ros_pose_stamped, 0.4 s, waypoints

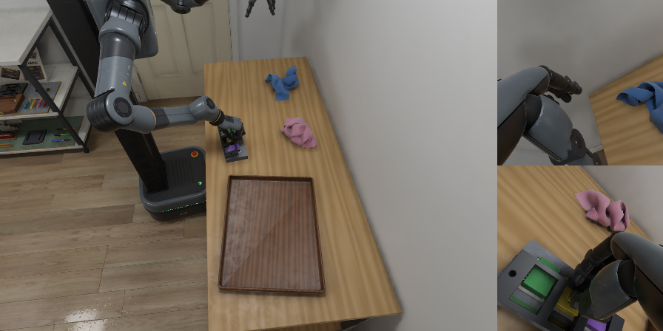R 341 -322 51, -2 -1 -100, 100 -2 -2, 6, tips 17 36 122, 25 58 123, 6 59 123, -13 41 62. L 589 146 311, 0 0 -100, -100 0 0, 96, tips 17 13 122, 29 -106 123, 6 -107 125, -18 -107 121. Base. Camera 209 -1118 953, 14 57 -81, 97 -25 -1
right_pose: {position: {x: 0.3411, y: -0.3218, z: 0.0510}, orientation: {x: -0.716, y: -0.698, z: 0.012, w: 0.004}}
right_gripper: {position: 0.0063}
right_thumb: {thumb_x: 0.0174, thumb_y: 0.0360, thumb_z: 0.1217}
right_index: {index_x: 0.0246, index_y: 0.0583, index_z: 0.1230}
right_middle: {middle_x: 0.0056, middle_y: 0.0594, middle_z: 0.1231}
right_ring: {ring_x: -0.0133, ring_y: 0.0409, ring_z: 0.0619}
left_pose: {position: {x: 0.5886, y: 0.1462, z: 0.3108}, orientation: {x: 0.707, y: -0.707, z: -0.001, w: 0.001}}
left_gripper: {position: 0.0960}
left_thumb: {thumb_x: 0.0169, thumb_y: 0.0126, thumb_z: 0.1220}
left_index: {index_x: 0.0291, index_y: -0.1060, index_z: 0.1235}
left_middle: {middle_x: 0.0056, middle_y: -0.1069, middle_z: 0.1246}
left_ring: {ring_x: -0.0180, ring_y: -0.1070, ring_z: 0.1210}
base: {forward: 0.0000, left: 0.0000, turn_left: 0.000}

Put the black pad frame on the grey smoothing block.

right_pose: {position: {x: 0.3377, y: -0.3232, z: 0.0563}, orientation: {x: -0.716, y: -0.698, z: 0.003, w: -0.002}}
right_gripper: {position: 0.0316}
right_thumb: {thumb_x: 0.0173, thumb_y: 0.0200, thumb_z: 0.1227}
right_index: {index_x: 0.0257, index_y: 0.0728, index_z: 0.1240}
right_middle: {middle_x: 0.0056, middle_y: 0.0746, middle_z: 0.1240}
right_ring: {ring_x: -0.0133, ring_y: 0.0409, ring_z: 0.0642}
left_pose: {position: {x: 0.5884, y: 0.1460, z: 0.3112}, orientation: {x: 0.707, y: -0.707, z: 0.000, w: 0.000}}
